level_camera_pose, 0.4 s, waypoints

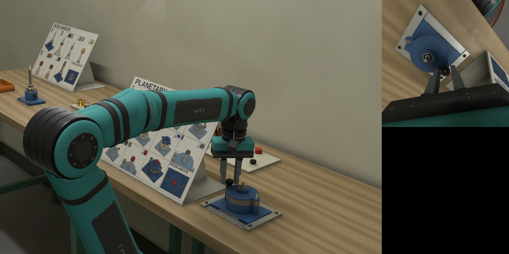R 140 617 1328, 0 100 0, -99 0 -14, 27. Base. Camera 696, 2 33 94, 100 -5 0
R535654582500600500401500486027 B500500500

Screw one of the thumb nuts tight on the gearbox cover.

R535654582500600500401500486013
